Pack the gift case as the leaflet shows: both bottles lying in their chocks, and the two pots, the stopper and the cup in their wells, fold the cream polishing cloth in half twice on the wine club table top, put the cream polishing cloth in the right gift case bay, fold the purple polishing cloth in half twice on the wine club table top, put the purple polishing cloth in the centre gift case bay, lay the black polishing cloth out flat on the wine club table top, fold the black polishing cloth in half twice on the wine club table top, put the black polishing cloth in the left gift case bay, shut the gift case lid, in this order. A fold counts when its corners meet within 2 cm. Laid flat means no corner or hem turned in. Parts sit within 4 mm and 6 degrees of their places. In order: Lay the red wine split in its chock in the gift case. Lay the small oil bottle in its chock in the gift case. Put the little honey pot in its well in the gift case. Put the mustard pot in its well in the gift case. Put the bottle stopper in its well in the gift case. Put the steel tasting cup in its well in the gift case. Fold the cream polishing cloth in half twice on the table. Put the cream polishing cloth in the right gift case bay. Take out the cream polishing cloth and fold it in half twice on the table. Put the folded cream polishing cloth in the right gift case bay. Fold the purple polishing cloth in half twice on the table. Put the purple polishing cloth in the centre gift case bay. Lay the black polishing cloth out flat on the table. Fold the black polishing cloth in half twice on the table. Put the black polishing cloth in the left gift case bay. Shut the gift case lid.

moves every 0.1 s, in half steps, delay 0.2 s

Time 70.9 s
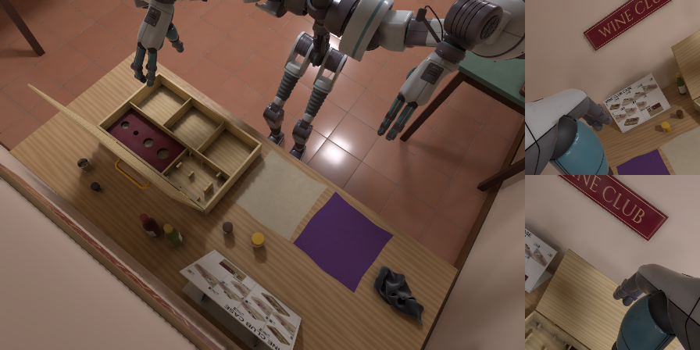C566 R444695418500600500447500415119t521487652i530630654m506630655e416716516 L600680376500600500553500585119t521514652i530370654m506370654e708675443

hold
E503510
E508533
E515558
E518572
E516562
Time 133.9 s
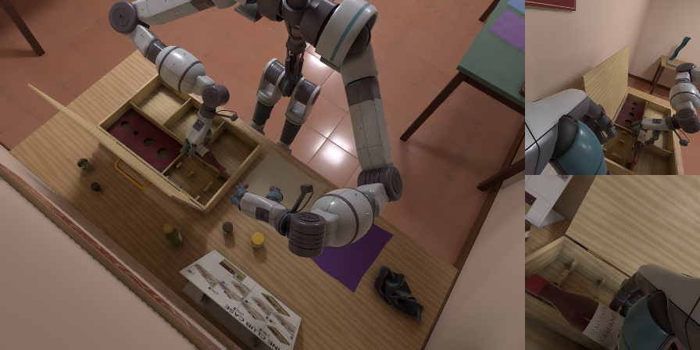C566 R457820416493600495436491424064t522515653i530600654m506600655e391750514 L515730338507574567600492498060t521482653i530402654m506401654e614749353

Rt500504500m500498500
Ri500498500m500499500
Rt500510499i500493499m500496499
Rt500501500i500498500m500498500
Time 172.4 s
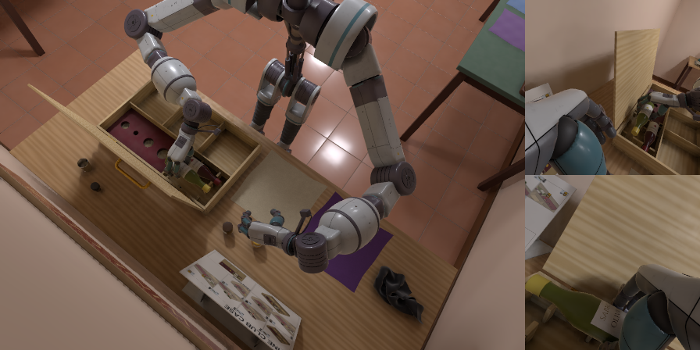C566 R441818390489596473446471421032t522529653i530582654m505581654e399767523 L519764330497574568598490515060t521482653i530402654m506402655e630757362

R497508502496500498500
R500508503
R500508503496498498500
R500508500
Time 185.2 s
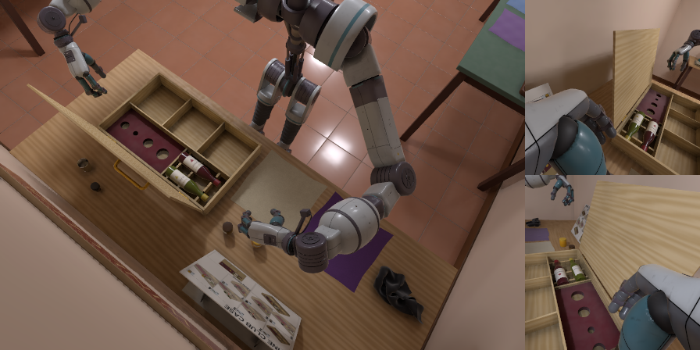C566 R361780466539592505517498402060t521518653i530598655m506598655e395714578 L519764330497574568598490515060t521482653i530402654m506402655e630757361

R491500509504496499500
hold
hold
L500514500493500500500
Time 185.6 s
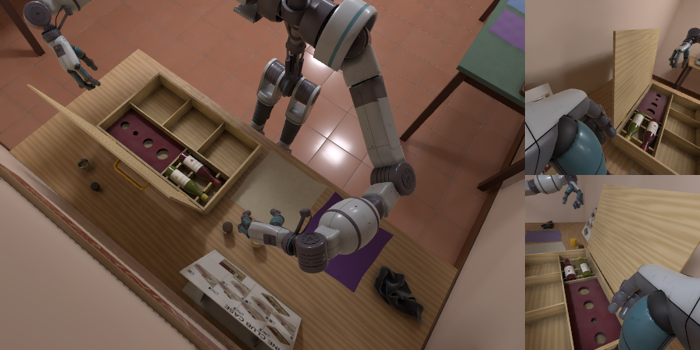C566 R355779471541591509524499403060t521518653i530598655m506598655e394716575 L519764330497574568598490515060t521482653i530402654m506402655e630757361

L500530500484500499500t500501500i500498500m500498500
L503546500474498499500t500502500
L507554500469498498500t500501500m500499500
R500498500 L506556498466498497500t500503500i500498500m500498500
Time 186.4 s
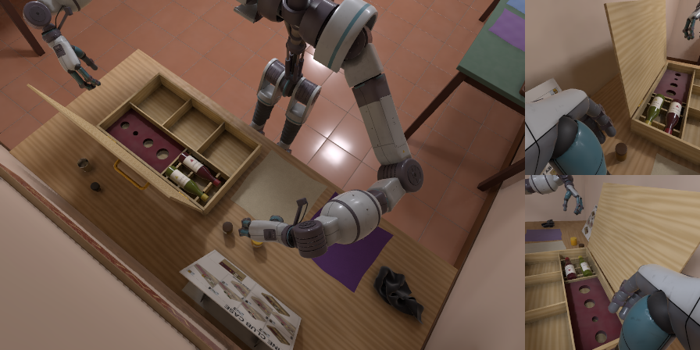C566 R356779471541591510524500403060t521518653i530598655m506598655e394716575 L520779328498589545598492519065t521485653i530399654m506399655e638758366

R500500500 L501558502464498499500t500501500i500499500m500499500
L501558502464498499500t500504500i500497500m500497500
L502558499467498499500t500501500i500499500m500499500
L500566500472498498500t500503500i500497500m500497500
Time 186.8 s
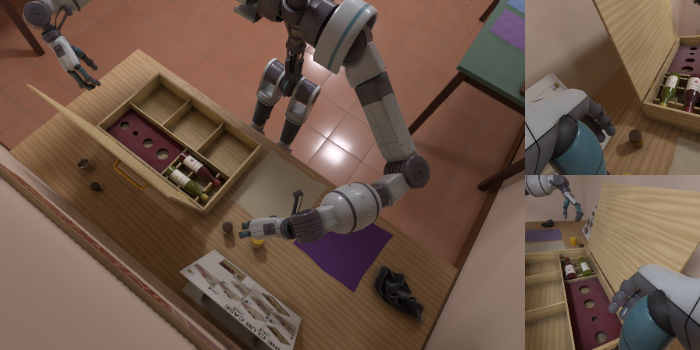C566 R355779471541591510524500403060t521518653i530598655m506598655e394716575 L520792327499597523598496522070t521487653i530397654m506397655e644759370

L500574500477500499500
L501584502486500501500
L502588503
L502574503
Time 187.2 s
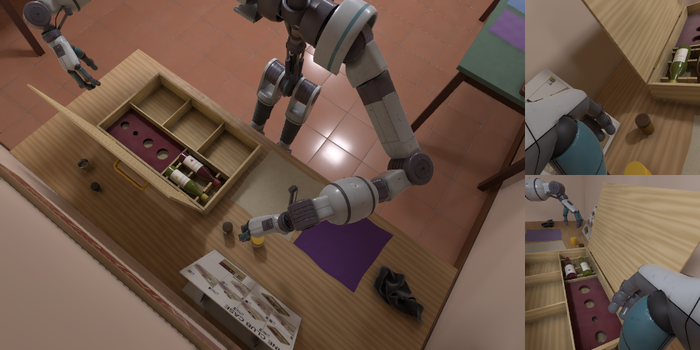C566 R355779471541591510524500403060t521518653i530598655m506598655e394716575 L520805326500600503597499523075t521489653i530395654m506394655e649762374

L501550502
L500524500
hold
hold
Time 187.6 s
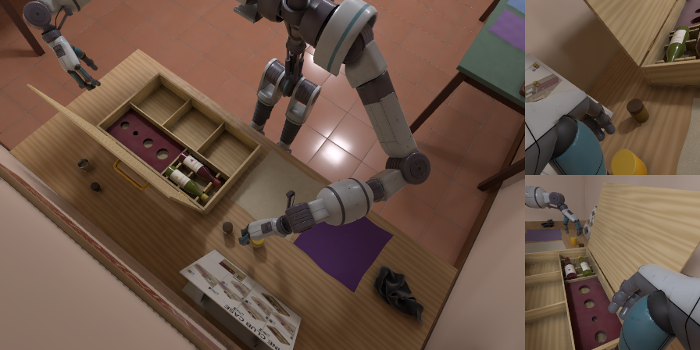C566 R355779471541591510524500403060t521518653i530598655m506598655e394716575 L521820327499600500597500523076t521490653i530394654m506394655e649767378

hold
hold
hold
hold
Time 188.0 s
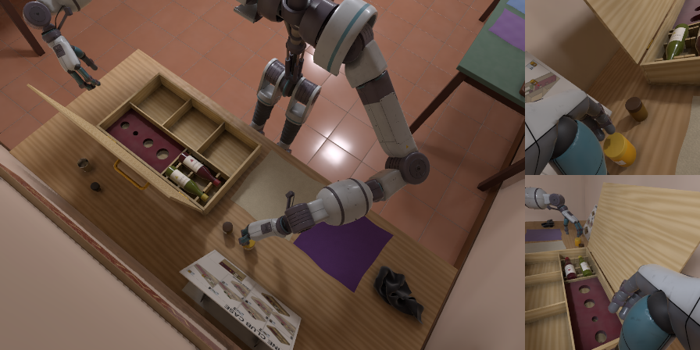C566 R355779471541591510524500403060t521518653i530598655m506598655e394716575 L521821327500600500597500523076t521490653i530394654m506394655e649767378

L490500497
L478500494t500499500i500501500m500501500
L466498490
L459498488
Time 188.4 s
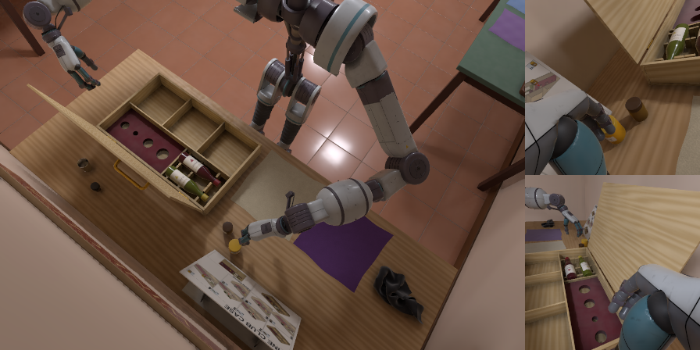C566 R355779471541591510524500403060t521518653i530598655m506598655e394716575 L520821326499600500597501523076t521490653i530394654m506394655e649767378

L455500486i500501500
L456502487t500499500
L460506489m500501500
L467512489
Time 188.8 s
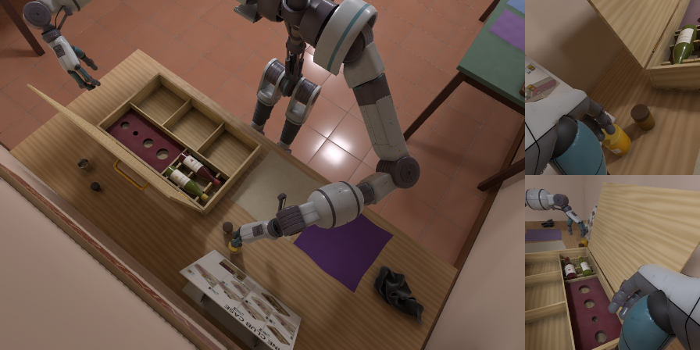C566 R355779471541591510524500403060t521518653i530598655m506598655e394716575 L512821324500600500597500523074t521489653i530395654m506395655e641771376

L480526492
L492538496
L500546500
L504544499
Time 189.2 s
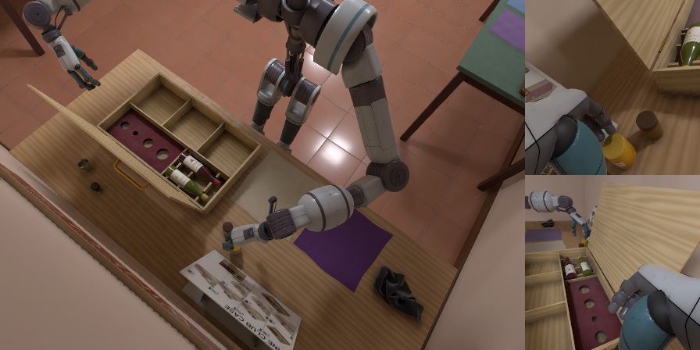C566 R355779471541591510524500403060t521518653i530598655m506598655e394716575 L506824322500600500597500523073t521488653i530395654m506395655e633775374

L506550501
L506554501m500497503
Lm500497504
L508550501m500496505
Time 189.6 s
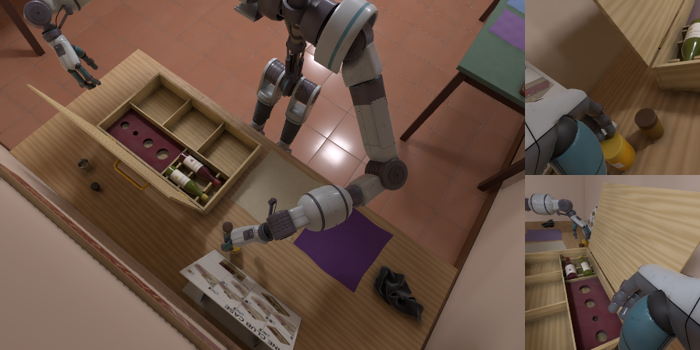C566 R356779472541591510524500403060t521518653i530598655m506598655e394716575 L505827322496600498597505523071t521488653i530396654m506398651e634777376

L508550501507500485500
Li500499501m500495506
hold
L507546500m500494507
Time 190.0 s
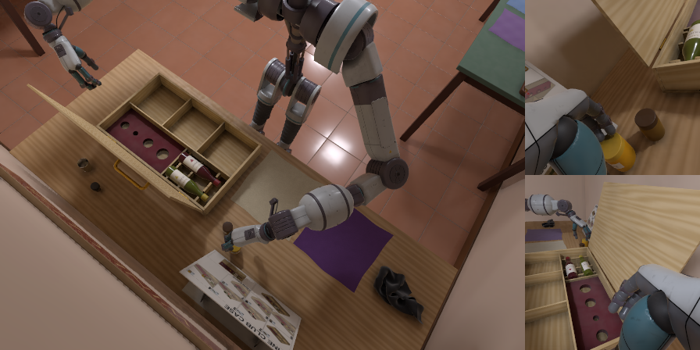C566 R356780472541590510524500403060t521518653i530598655m506598655e394716574 L505827322493600497597508523071t521488653i530396654m506398651e635777377

L507528500m500493507
L506506501m500493507
L504486499m500493506
L500470497i500501500
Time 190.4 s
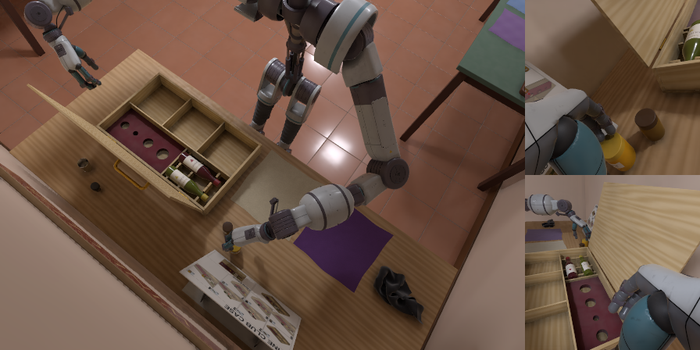C566 R356779472541590510524500403060t521518653i530598655m506598655e394716574 L505827322493600497597507524072t521488653i530395655m506397653e635777377

L499466498
L499468498m500503498
L501488502m500505496
hold
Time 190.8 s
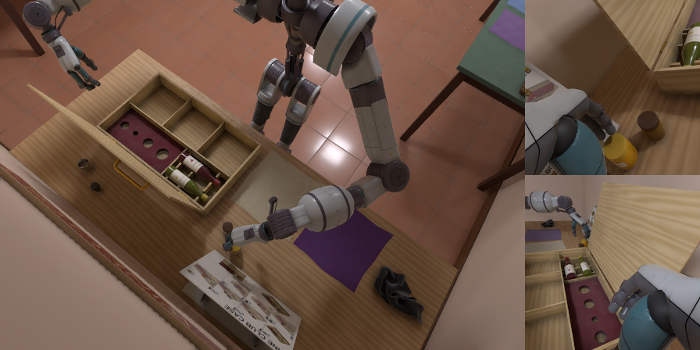C566 R355779471541591510524500403060t521518653i530598655m506598655e394716575 L506822321499600499597502524075t521488653i530396655m506390659e634775374

hold
Lm500501499
hold
hold
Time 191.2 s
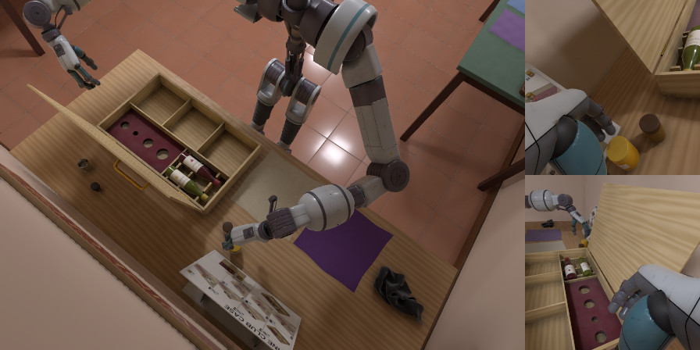C566 R355778471541591510524500403060t521518653i530598655m506598655e394716575 L506820322500600500597500524073t521488653i530396655m506395655e634774373

L502506503
hold
hold
hold
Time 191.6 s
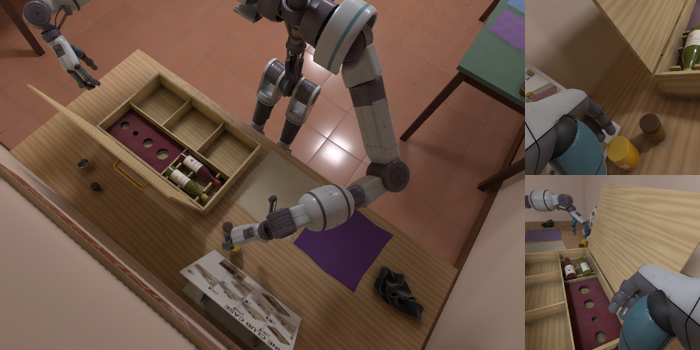C566 R355779471541591510524500403060t521518653i530598655m506598655e394716575 L506820322500600500597500524072t521488653i530396655m506396655e634774373

hold
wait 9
L496504501500506500500
L490506500500510500500
L486508498500516500500
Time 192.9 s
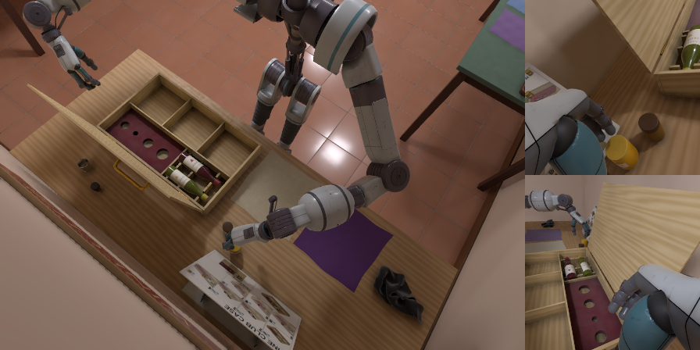C566 R355779471541591510524500403060t521518653i530598655m506598655e394716575 L506820322500600500597500524072t521488653i530396655m506396655e634774373

L485508496500520500500
L484510495500522500500
L484508495500522500500t500499500i500501500
L482508496500522500500
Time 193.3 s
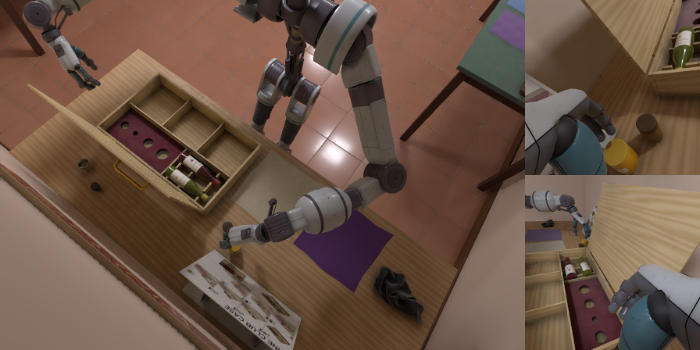C566 R355779471541591510524500403060t521518653i530598655m506598655e394716575 L504822321500600500599500513072t521488653i530396655m506396655e630774372

L483508497502520499500
L488506497502516499500
L490504497500512500500
hold
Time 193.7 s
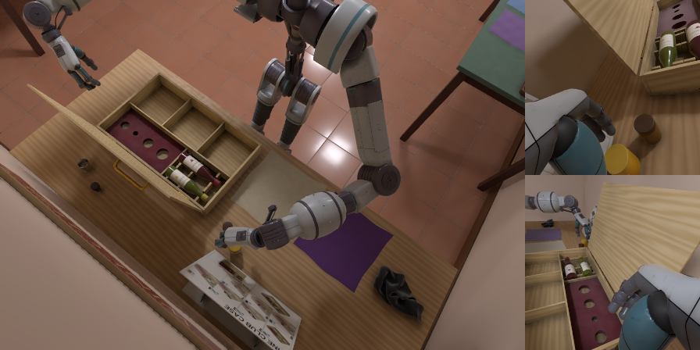C566 R355779471541591510524500403060t521518653i530598655m506598655e394716575 L500823321500600500600500498071t521488653i530396655m506396655e624775370

hold
hold
hold
hold
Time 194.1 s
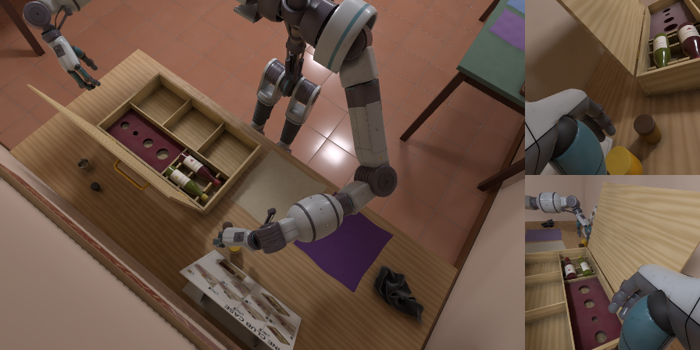C566 R355779471541591510524500403060t521518653i530598655m506598655e394716575 L499823320500600500600500492071t521488653i530397655m506396655e622775369

L502500499
hold
hold
L500500500
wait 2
L500504500
L500508500
L500512500
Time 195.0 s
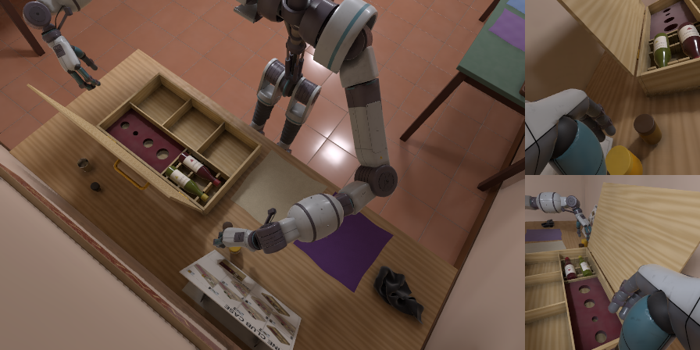C566 R355779471541591510524500403060t521518653i530598655m506598655e394716575 L499823320500600500600500492071t521488653i530397655m506396655e622775369

L500512500
L500512500
L500512500
L500512500
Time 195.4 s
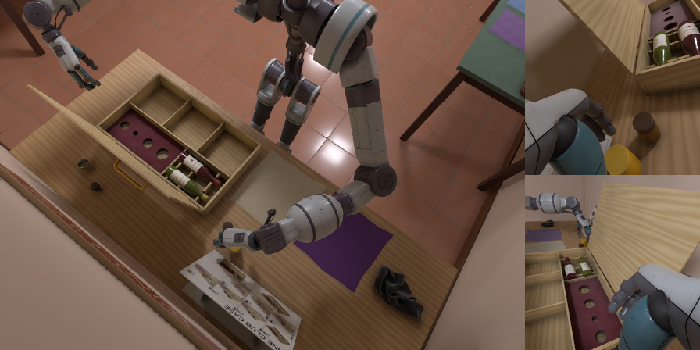C566 R355779471541591510524500403060t521518653i530598655m506598655e394716575 L499825320500600500600500492071t521488653i530397655m506396655e622776370

L500514500
L500514500
L501514502
L500512500
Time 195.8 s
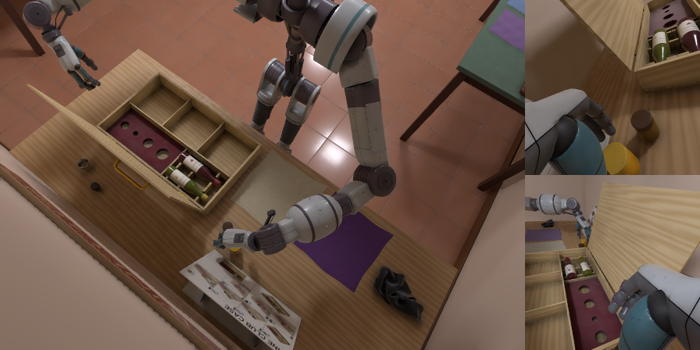C566 R355779471541591510524500403060t521518653i530598655m506598655e394716575 L499828320500600500600500492071t521488653i530397655m506396655e622776370

L498512501
L498512501
L500514503
L500512500
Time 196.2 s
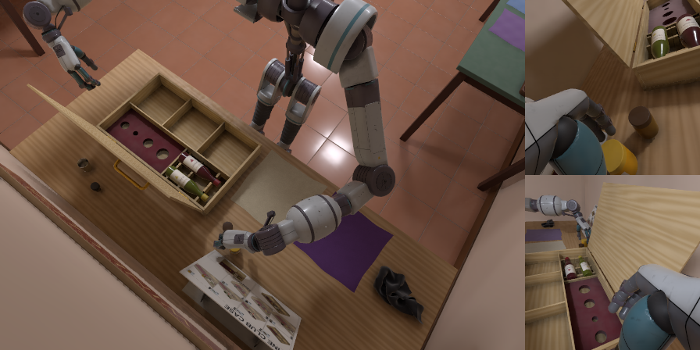C566 R355779471541591510524500403060t521518653i530598655m506598655e394716575 L499830320500600500600500492071t521488653i530397655m506396655e622777371

L500510500
L500508500
hold
hold
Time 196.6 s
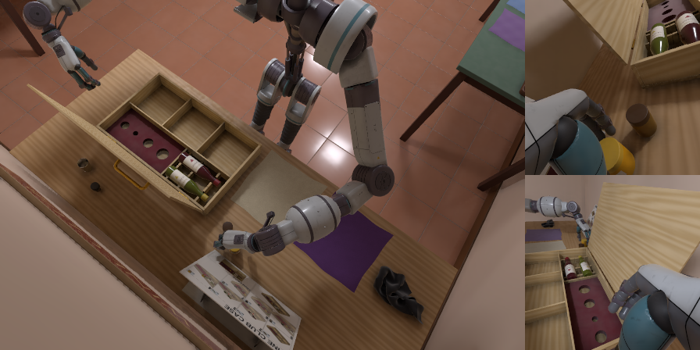C566 R355779471541591510524500403060t521518653i530598655m506598655e394716575 L499833320500600500600500492071t521488653i530397655m506396655e621778371

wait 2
Li500499500
Lt500496500i500503500m500504500
Lt500495500i500504500m500505500
Lt500495500m500505500
Lt500496500i500505500m500505500
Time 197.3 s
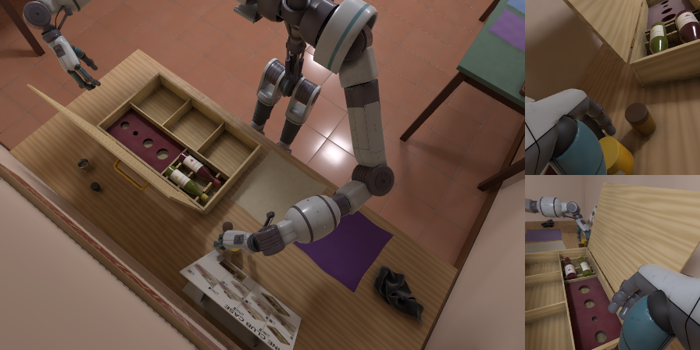C566 R355779471541591510524500403060t521518653i530598655m506598655e394716575 L499833320500600500600500492070t521487653i530397655m506397655e621778371

Lt500496500i500505500m500505500
Lt500496500i500505500
Lt500498500i500502500m500501500
Lt500492499i500505499m500503499
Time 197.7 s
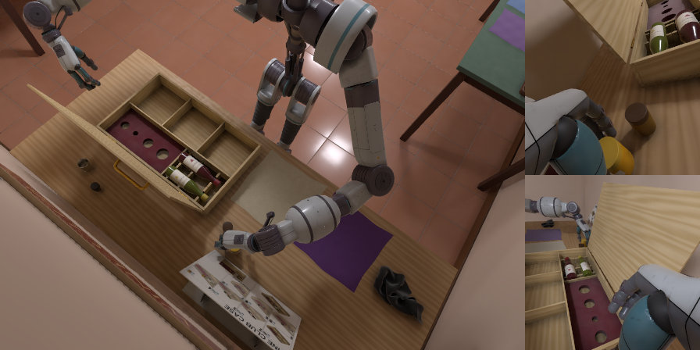C566 R355779471541591510524500403060t521518653i530598655m506598655e394716575 L499833320500600500600500492058t522482653i530403655m506403655e621778371

Lt500499500i500504500m500503500
Lt500496500i500506500m500505500
Lt500498500i500505500m500504500
Lt500497500i500506500m500505500
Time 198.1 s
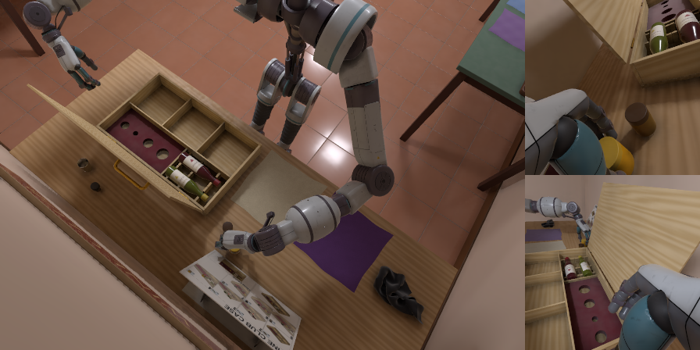C566 R355779471541591510524500403060t521518653i530598655m506598655e394716575 L499833320500600500600500492048t522476653i530408655m506407654e621778371

Lt500497500i500506500m500505500
Lt500497500i500505500m500505500
Li500502499m500500499
Lt500490498i500505498m500501499
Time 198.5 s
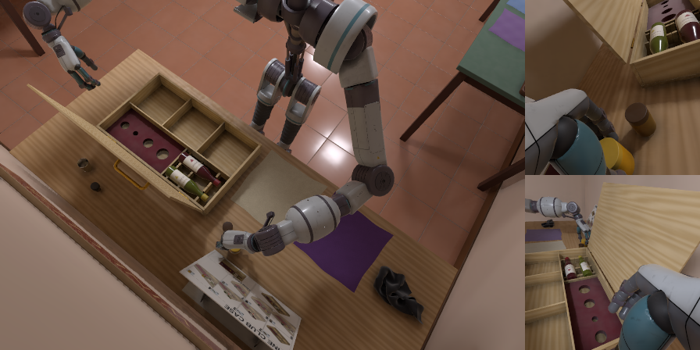C566 R355779471541591510524500403060t521518653i530598655m506598655e394716575 L499833320500600500600500492041t522475653i530414655m506412655e621778371

Lt501483497i500509497m500503498
Lt501483497i500510498m500505499
Lt501483497i500511498m500506499
Li500512498
hold
Lm500506498
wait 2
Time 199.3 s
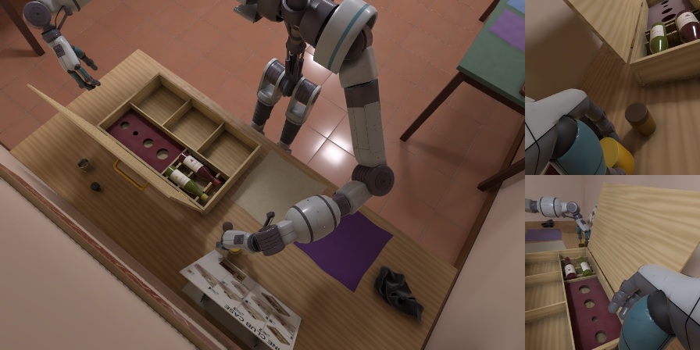C566 R355779471541591510524500403060t521518653i530598655m506598655e394716575 L499833320500600500600500492038t521472653i530415655m506413654e621778371

hold
L498480501
L500458503
L501436504e511472485
L503428510
L500430520
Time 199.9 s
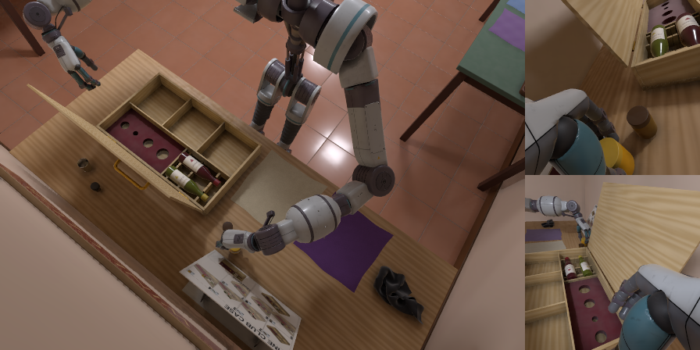C566 R355779471541591510524500403060t521518653i530598655m506598655e394716575 L499829320500600500600500492038t521472653i530415655m506413654e622777371

L496440535
L489454553502502499500
L485462565
L481468573
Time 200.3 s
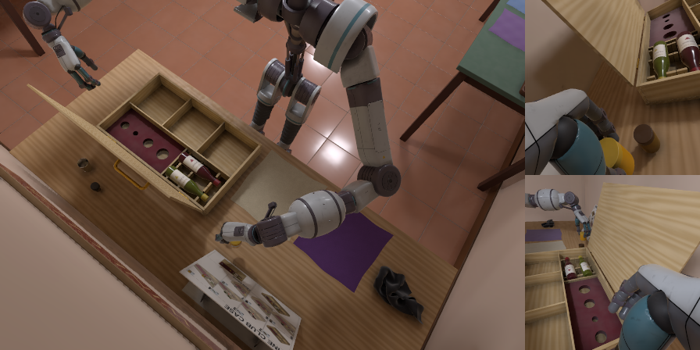C566 R355779471541591510524500403060t521518653i530598655m506598655e394716575 L499816325500600500600500492038t521472653i530415655m506413654e625772368

L481470576500502500500
L482470577
L483470579503502500500
L484470576503502500500
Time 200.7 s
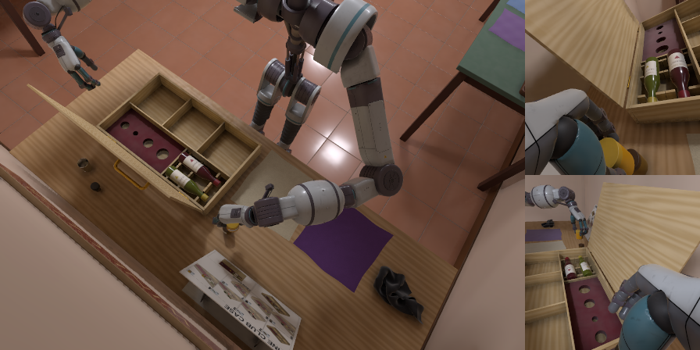C566 R355779471541591510524500403060t521518653i530598655m506598655e394716575 L495809339500600500600500491038t521472653i530415655m506413654e626772369

L481468573t502483497i499511497
L477470571500502500500
L472474570
L461482565
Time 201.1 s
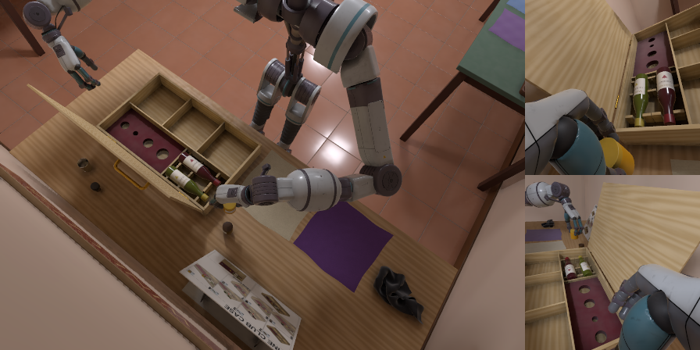C566 R355779471541591510524500403060t521518653i530598655m506598655e394716575 L492803354500600500600500490038t521472653i530415655m506413654e625773369

L449492559502502499500
L439500552
L434506548
L434504548
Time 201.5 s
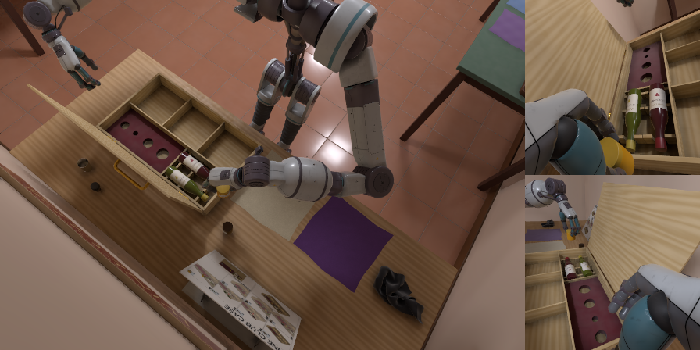C566 R356779471541591510524500403060t521518653i530598655m506598655e394716575 L484799368500600500599500489038t522472653i530415655m506413654e617776369

L436504549
L436502549
L435504550
L435504550
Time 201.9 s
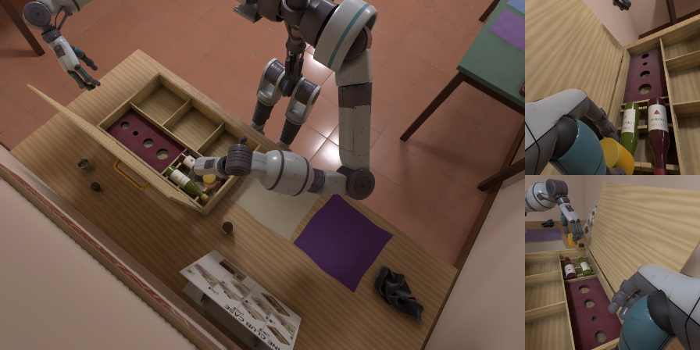C566 R355779471541591510524500403060t521518653i530598655m506598655e394716575 L471800378501600501599499489038t522472653i530415655m505413654e603781369

L435504550
L433502551
L433502551
L433504551
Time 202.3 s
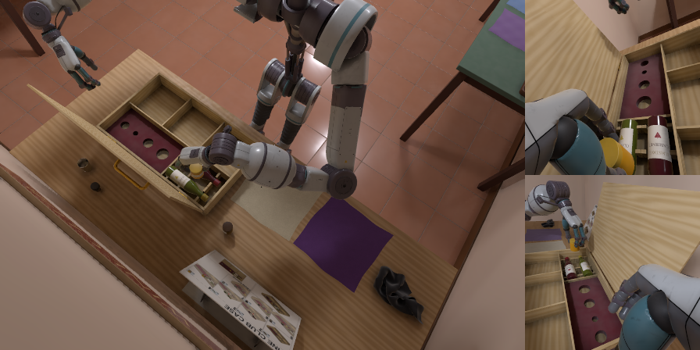C566 R355779471541591510524500403060t521518653i530598655m506598655e394716575 L457801388501600501599499489038t522472653i530415655m505413654e588785371

L435506547
L436504549
L438504550
L438506550
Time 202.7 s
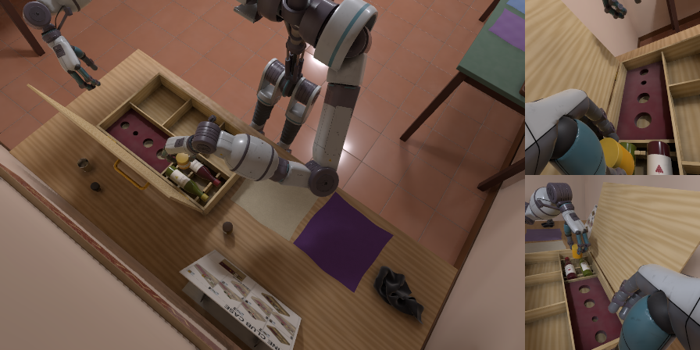C566 R355779471541591510524500403060t521518653i530598655m506598655e394716575 L443803398501600501599499489038t522472653i530415655m505413654e573788375

L438508547
L441516545500500503500
L446528542
L453544534
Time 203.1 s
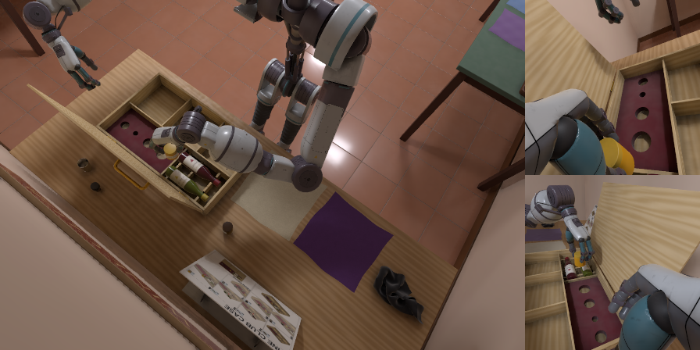C566 R355779471541591510524500403060t521518653i530598655m506598655e394716575 L431804408501600501599499489038t522472653i530415655m505413654e559789380

L458552531
L469546525
L480532517
L491516509
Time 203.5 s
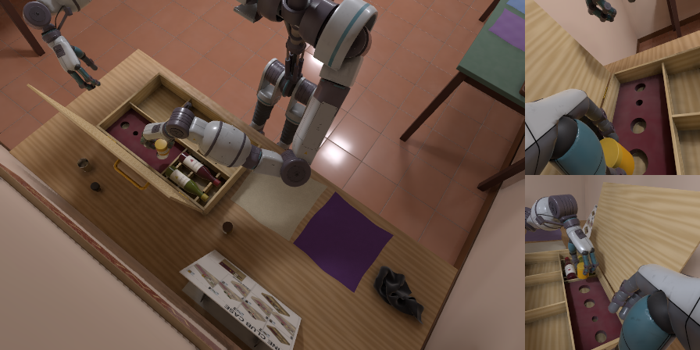C566 R355779471541591510524500403060t521518653i530598655m506598655e394716575 L420812416501600501599499489038t522472653i530415655m505413654e551792386

hold
L500498500
hold
hold
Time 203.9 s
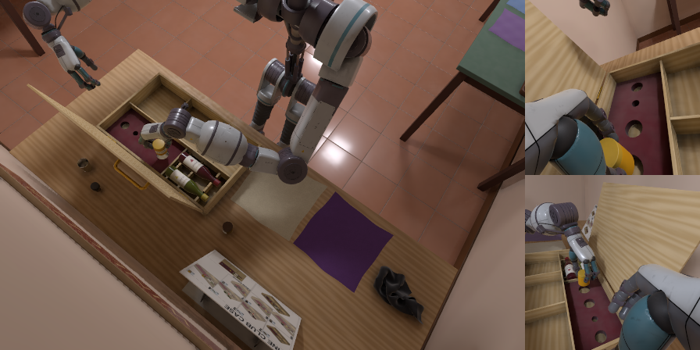C566 R355779471541591510524500403060t521518653i530598655m506598655e394716575 L417817418500600500599500489038t522472653i530415655m505413654e549794389

hold
L500502500
L500506500
L498508501
L498510501
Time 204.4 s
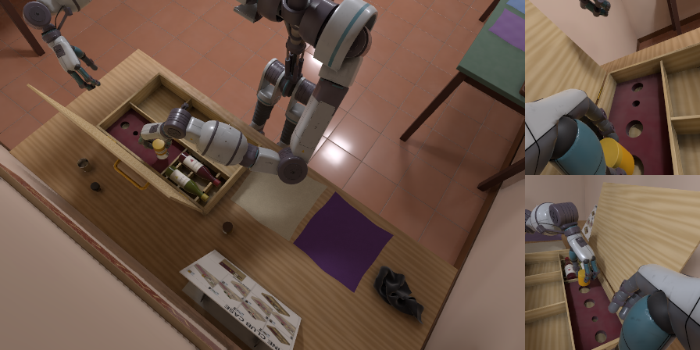C566 R355779471541591510524500403060t521518653i530598655m506598655e394716575 L417817418500600501599500489038t522472653i530415655m505413654e549794389

L497510502
L500510503
L500510503
L498512501
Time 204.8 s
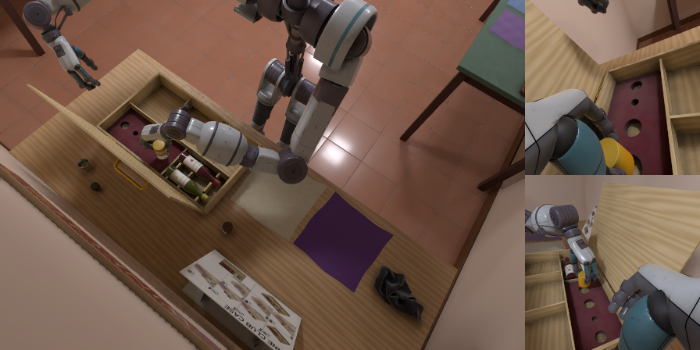C566 R355779471541591510524500403060t521518653i530598655m506598655e394716575 L417819418500600501599500489038t522472653i530415655m505413654e549794389

L498512501
L498510501
L498510501
L498510501
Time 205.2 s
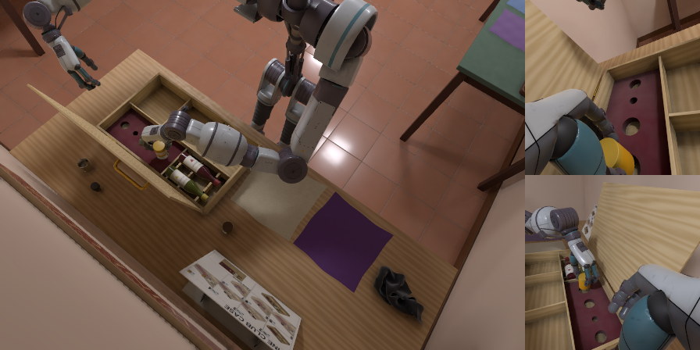C566 R355779471541591510524500403060t521518653i530598655m506598655e394716575 L417821419500600500599500489038t522472653i530415655m505413654e550795390

L498510501
L500510500
L500510500
L502512499
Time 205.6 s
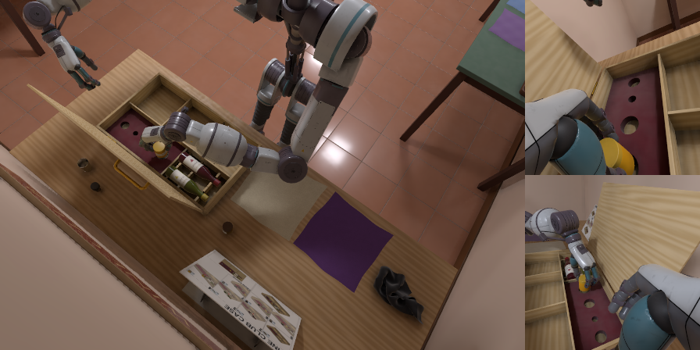C566 R355779471541591510524500403060t521518653i530598655m506598655e394716575 L416824419500600500599500489038t522472653i530415655m505413654e550796391

L500512500
L500510500
L500508500
L500510500
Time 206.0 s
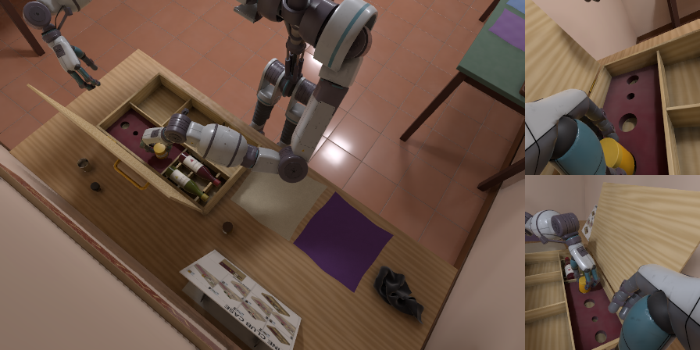C566 R355779471541591510524500403060t521518653i530598655m506598655e394716575 L416826419500600501599500489038t522472653i530415655m505413654e550797391

L500512500
L500512500
L502512499
L500512500
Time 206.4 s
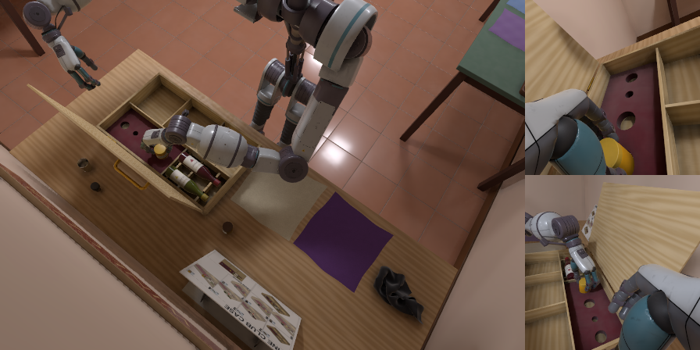C566 R355779471541591510524500403060t521518653i530598655m506598655e394716575 L416828419500600501599500489038t522472653i530415655m505413654e551797392

L501510502
L501510502
L500510500
L500498500t501483496m501505499
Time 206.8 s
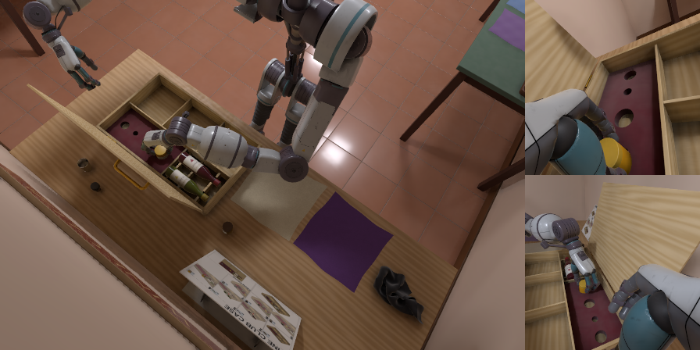C566 R355779471541591510524500403060t521518653i530598655m506598655e394716575 L416831419500600501599500489038t522472653i530416655m505413654e551798393

hold
hold
hold
hold
